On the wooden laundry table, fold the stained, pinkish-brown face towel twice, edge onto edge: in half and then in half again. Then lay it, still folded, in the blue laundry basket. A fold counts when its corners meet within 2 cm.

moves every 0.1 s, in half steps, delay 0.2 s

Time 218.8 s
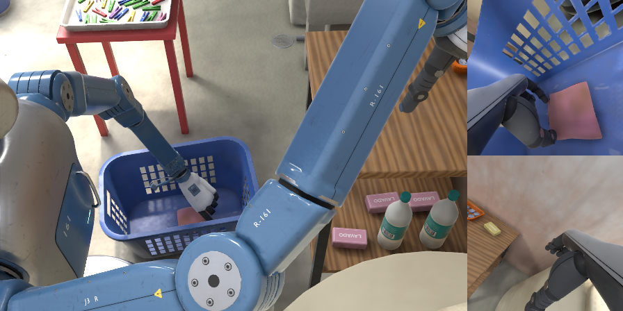C551 R582649395500600500600500500136t521484675i530648677m506649678r482650673l460647646e492652323 L450945532520597517438499578048t516481677i530387678m509438596r486441585l470443577e392782533

L500506500
L500508500
L498508501
L499508498
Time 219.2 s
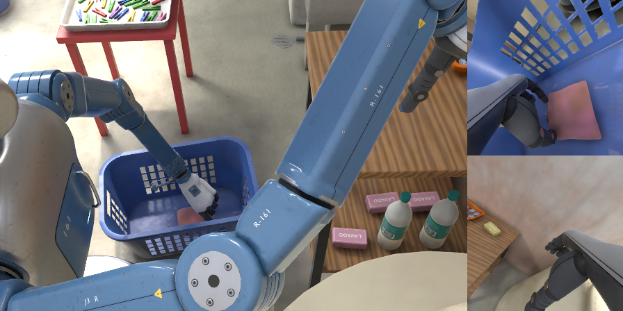C551 R582649395500600500600500500136t521484675i530648677m506649678r482650673l460647646e492652323 L450946532520597517438499578048t516481677i530387678m509438596r486441585l470443577e392783531

L500508500
hold
L498498501
hold
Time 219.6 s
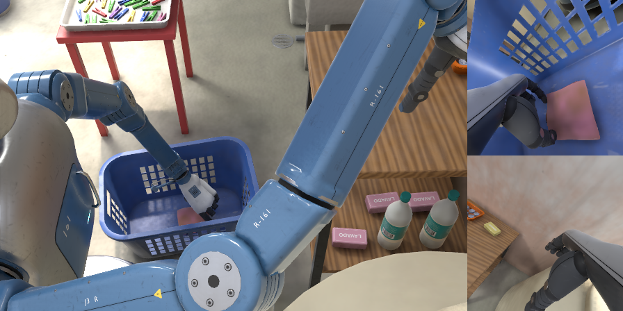C551 R582649395500600500600500500136t521484675i530648677m506649678r482650673l460647646e492652323 L450948532520597517438500578048t516481676i529388678m509438596r486441585l470443577e393785530

hold
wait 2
L500502500
hold
L500504500502498501500
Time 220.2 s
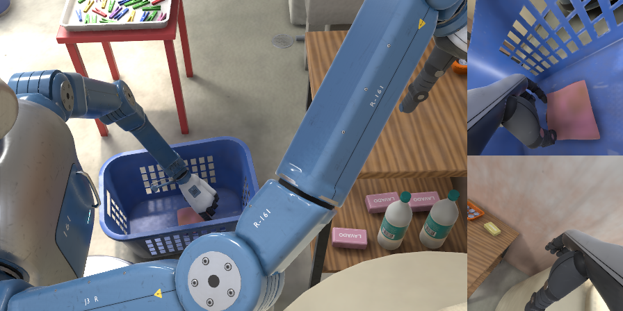C551 R582649395500600500600500500136t521484675i530648677m506649678r482650673l460647646e492652323 L450947532520597517438499578048t516481676i529387678m509438596r486441585l470443577e393784530

L500504500504498501500
hold
hold
hold
Lt499509500
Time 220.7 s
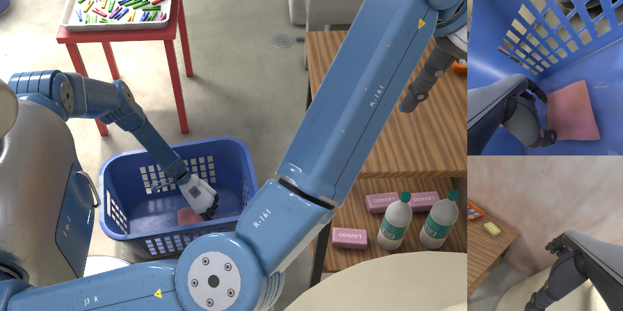C551 R582649395500600500600500500136t521484675i530648677m506649678r482650673l460647646e492652323 L450947532520596518437498578048t516481676i529387678m509438596r486441585l470443577e392784531

hold
hold
hold
hold
hold
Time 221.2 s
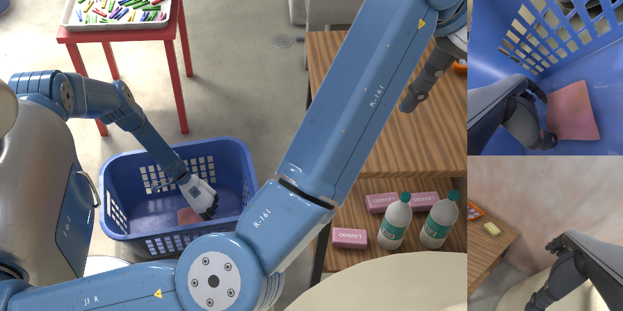C551 R582649395500600500600500500136t521484675i530648677m506649678r482650673l460647646e492652323 L450947532520596518437498578056t515490676i529387678m509438596r486441585l470443577e392784531

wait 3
L501500498510500506500
L503496495518500512500
L504494493523500515500
L504494493523500515500
L504494493523502515500
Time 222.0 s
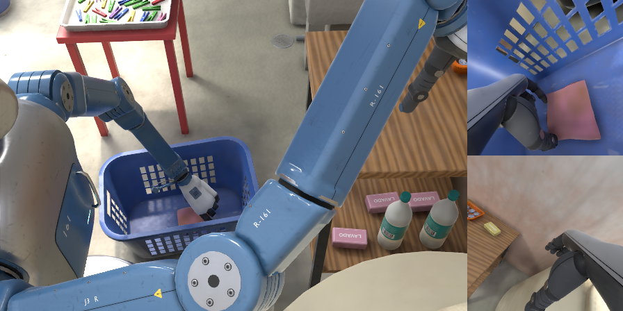C551 R582649395500600500600500500136t521484675i530648677m506649678r482650673l460647646e492652323 L450947531517596523437492578057t515490676i529387678m509438596r486441585l470443577e392782533

L503496495520502511500
L499498498512500507500
hold
hold
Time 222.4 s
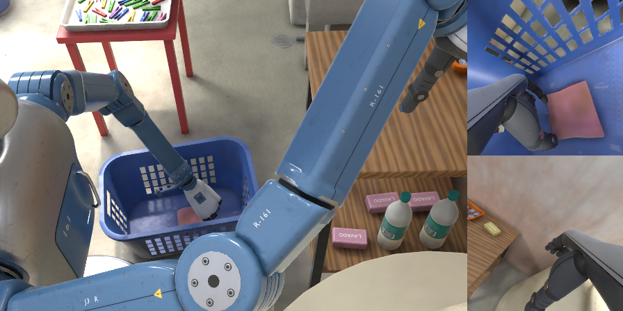C551 R582649395500600500600500500136t521484675i530648677m506649678r482650673l460647646e492652323 L451945530509593536439476576056t515490676i529388678m509438596r486441585l470443577e391779536

L500500500500500500500
hold
hold
hold
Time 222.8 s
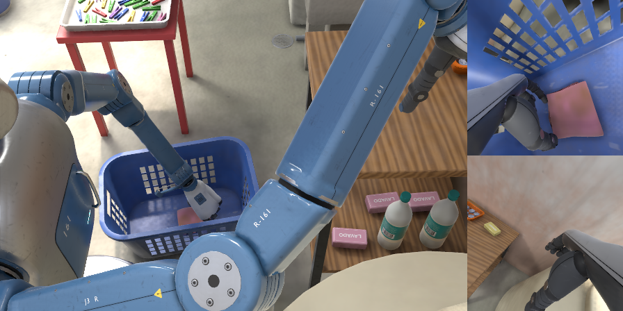C551 R582649395500600500600500500136t521484675i530648677m506649678r482650673l460647646e492652323 L451944530507592537439475575056t515490676i529388678m509438596r486441585l470443577e390779536

hold
Lt501496500
Lt504476500
Lt502480501
Lt502482500
Lt502483499
Lt503483499
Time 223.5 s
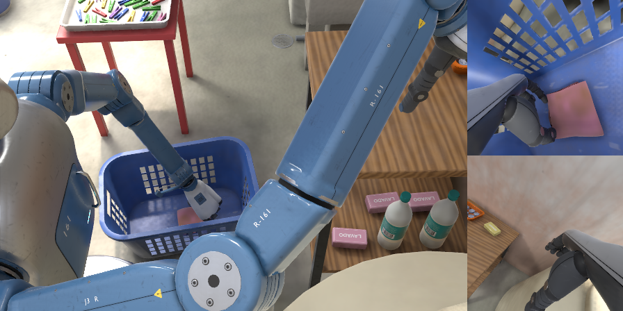C551 R582649395500600500600500500136t521484675i530648677m506649678r482650673l460647646e492652323 L451945530507592537439475575039t518473677i529388678m509438596r486441585l470443577e390779536

Lt503485499
Lt501492500
Lt500497500
hold
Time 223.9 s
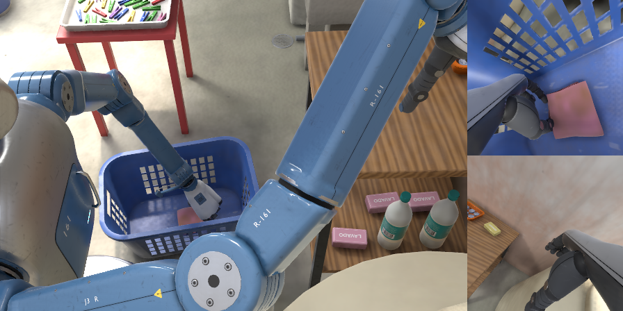C551 R582649395500600500600500500136t521484675i530648677m506649678r482650673l460647646e492652323 L451945530507592537439475575020t520454676i529388678m509438596r486441585l470443577e390779536

Lt500501500
hold
L498502501500500500500
L496504501495498495500
L497508503487496491500
L493510506485496490500
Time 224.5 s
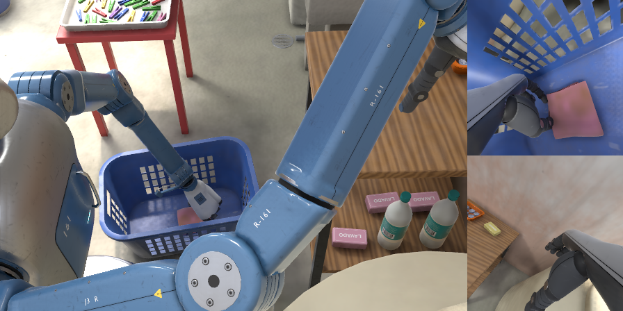C551 R582649395500600500600500500136t521484675i530648677m506649678r482650673l460647646e492652323 L451945530508593537439475575018t520452676i529388678m509438596r486441585l470443577e390779536

L495510505485496490500
L495510505485496490500
L497510505485496490500
L497508503490496492500
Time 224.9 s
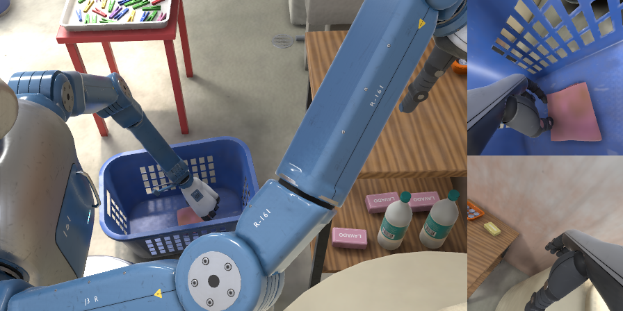C551 R582649395500600500600500500136t521484675i530648677m506649678r482650673l460647646e492652323 L450946531513595527435488575017t520452676i529388678m509438596r486441585l470443577e390781534

L498506501
hold
hold
L501504498502500501500
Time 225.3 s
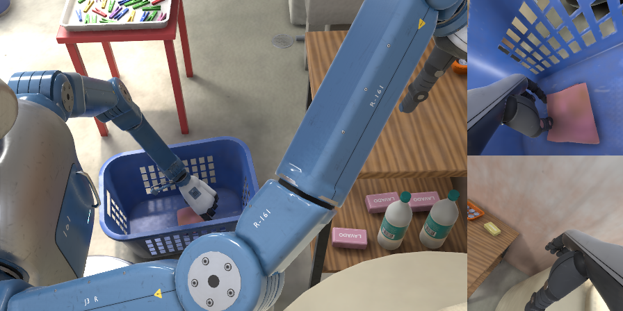C551 R582649395500600500600500500136t521484675i530648677m506649678r482650673l460647646e492652323 L450947531517596521433495574017t520451676i529388678m509438596r486441585l470443577e390783532

L501504498505500505500
hold
hold
L500504500
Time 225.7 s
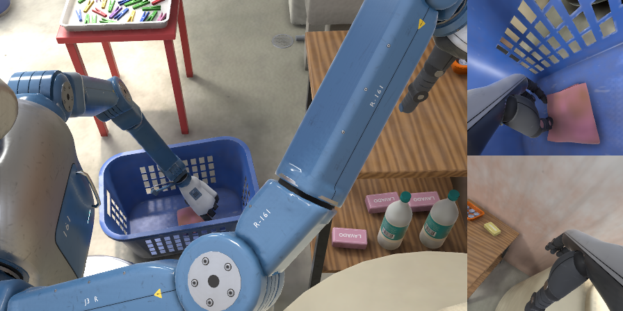C551 R582649395500600500600500500136t521484675i530648677m506649678r482650673l460647646e492652323 L450947531515596523434493574017t520452676i529389678m509438596r486441585l470443577e390783532

hold
hold
Lt500510500
hold
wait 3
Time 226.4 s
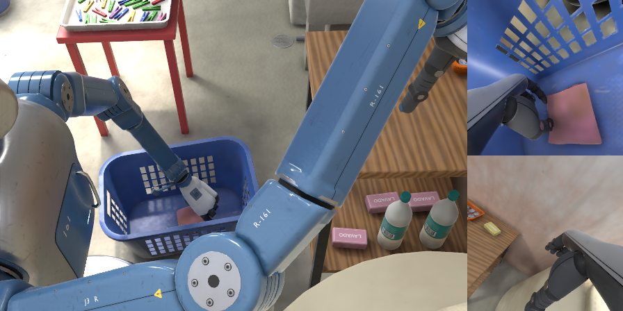C551 R582649395500600500600500500136t521484675i530648677m506649678r482650673l460647646e492652323 L450947531515596523434493574022t519457676i529389678m509438596r486441585l470443577e390782533

hold
hold
hold
hold
Lt500510501
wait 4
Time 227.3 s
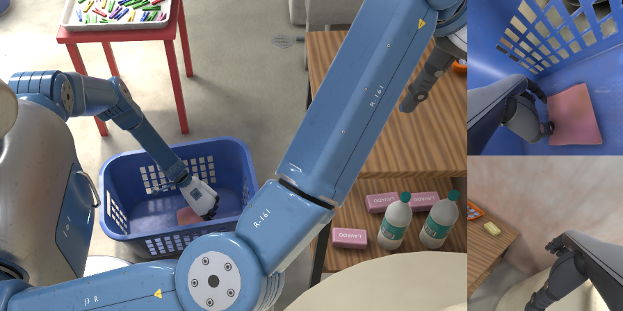C551 R582649395500600500600500500136t521484675i530648677m506649678r482650673l460647646e492652323 L450947531515596523434493574030t518465676i529389677m509438596r486441585l470443577e390782533

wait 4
L497500505492500492500
L495498505482500486500
L495494505485500490500
L501490502
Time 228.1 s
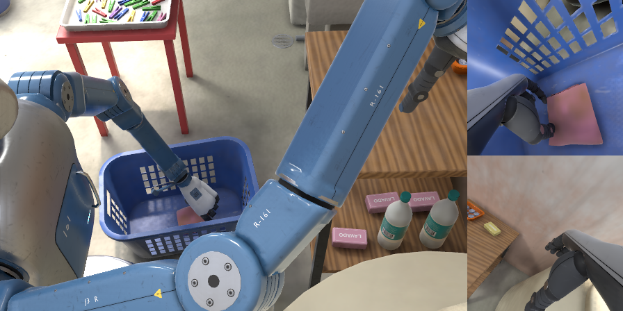C551 R582649395500600500600500500136t521484675i530648677m506649678r482650673l460647646e492652323 L450947531517596521434495575033t518467676i529389678m509438596r486441585l470443577e390783532

L502480501
L501470504
L502462514
L503464524
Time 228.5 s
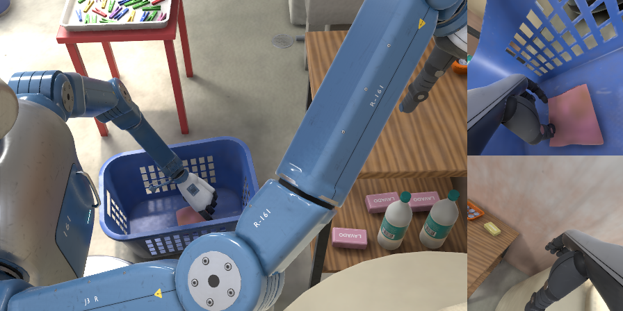C551 R582649395500600500600500500136t521484675i530648677m506649678r482650673l460647646e492652323 L450944531521597515434503575035t519469677i530387678m509438596r486441585l470443577e389783532

L503470526
L502484516
hold
hold
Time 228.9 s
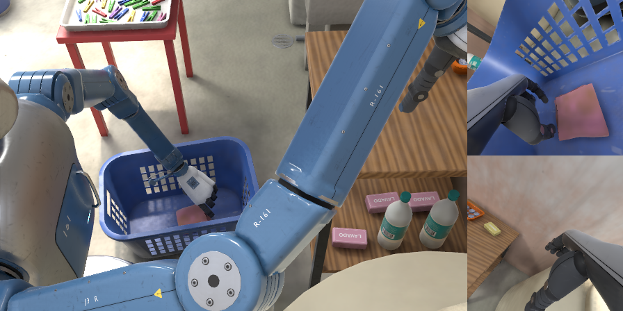C551 R582649395500600500600500500136t521484675i530648677m506649678r482650673l460647646e492652323 L450937535521597515433503575035t519469677i530387678m509438596r486441585l470443577e387776539

L499474496498498501500t502509500i492502500m500500509r500501504l500501503
L497446490497494503500t503512500i494498500
L497420490497490505500t502514500i494495500m500500508
L496408485495490504500t501512500i498491500r500500503l500500502
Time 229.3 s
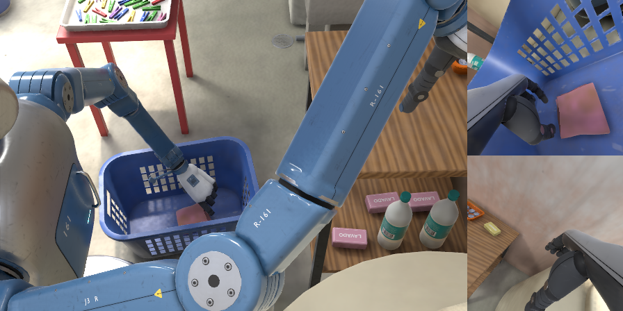C551 R582649395500600500600500500136t521484675i530648677m506649678r482650673l460647646e492652323 L450935535521597514433504574037t519470677i528387678m509438598r486441586l470443578e387774541

L496400487493488504500t500512500i498490500r500500503l500500502
L494396485491488505500t500512500i499489500r500500503l500500502
L494396487490486503500t500512500i500489500r500500503l501500502e475410544
L493396489490482501500t500511500i500489500r500501502l501500502e484408542
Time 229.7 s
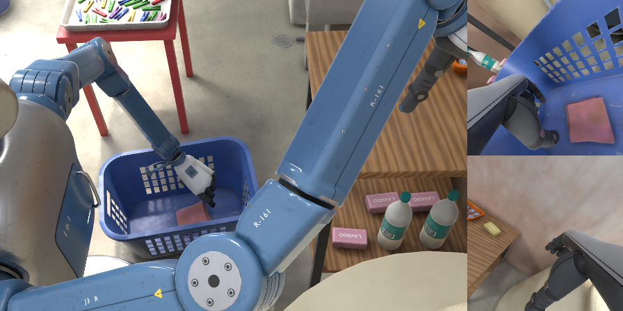C551 R582649395500600500600500500136t521484675i530648677m506649678r482650673l460647646e492652323 L449917532516598513428503569057t521487677i522379678m509438606r486442590l469444581e379757552

L492400492487480499500t500511500i500490500r500501502e494408537
L490402494487478497500t500511500i500490500l500501502e503406534
L490402494487478497500t500510500i500491500e510404530
L491398496487476497500t500510499i500491499e524396529
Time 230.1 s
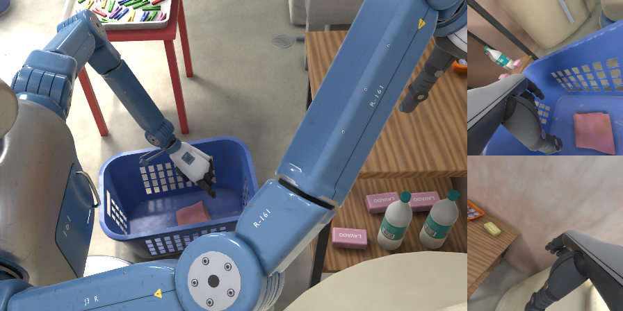C551 R582649395500600500600500500136t521484675i530648677m506649678r482650673l460647646e492652323 L448896530513599508420506559080t521502677i521365678m509438606r486443594l470444583e375739561

L491396496487476497500i500494498e544390525
L491396498487476497500t500503499l501500500
L491404498489478497500
L491414498489480497500
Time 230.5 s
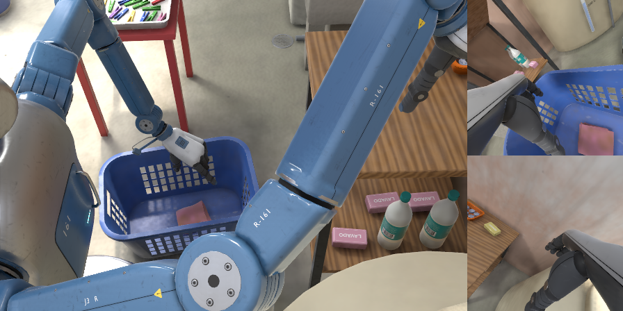C551 R582649395500600500600500500136t521484675i530648677m506649678r482650673l460647646e492652323 L446875528514599502411512544098t521515675i521353677m509438606r486443594l469445585e380717567

L491434498491484498500i500494498
L496450499493488498500
L496472501
hold
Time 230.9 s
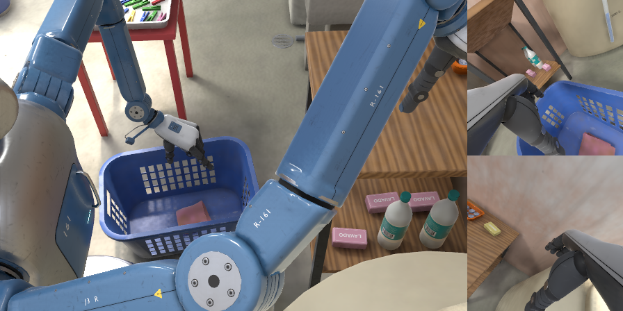C551 R582649395500600500600500500136t521484675i530648677m506649678r482650673l460647646e492652323 L445857527516599496406517530096t521515675i521357678m509438606r486443594l470445585e392698568

L499500502
hold
hold
hold
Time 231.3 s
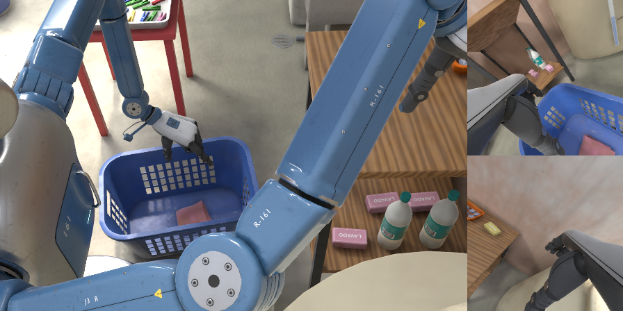C551 R582649395500600500600500500136t521484675i530648677m506649678r482650673l460647646e492652323 L444853527517598495405518527098t521516675i521355677m509438606r486443594l470445585e395694568

hold
hold
hold
hold
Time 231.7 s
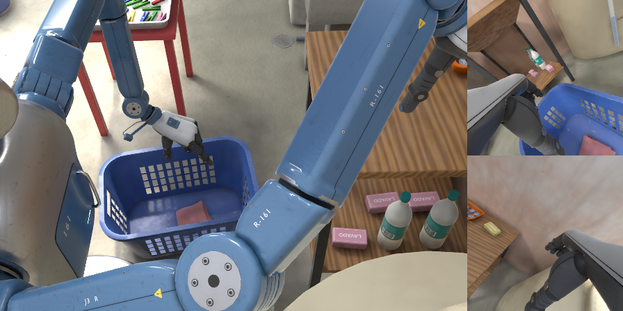C551 R582649395500600500600500500136t521484675i530648677m506649678r482650673l460647646e492652323 L444853527517598495405518527098t521516675i521355677m509438606r486443594l470445585e395694568

hold
hold
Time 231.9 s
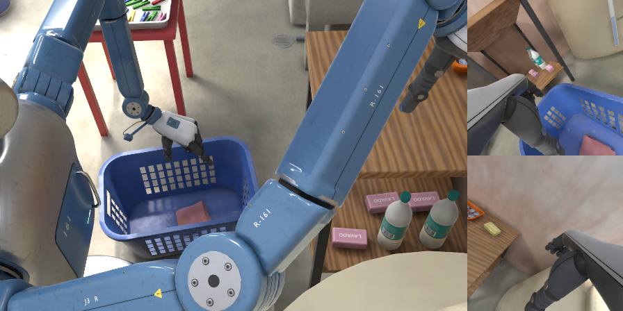C551 R582649395500600500600500500136t521484675i530648677m506649678r482650673l460647646e492652323 L444853527517598495405518527098t521516675i521355677m509438606r486443594l470445585e395694568

hold
hold
hold
hold
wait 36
done
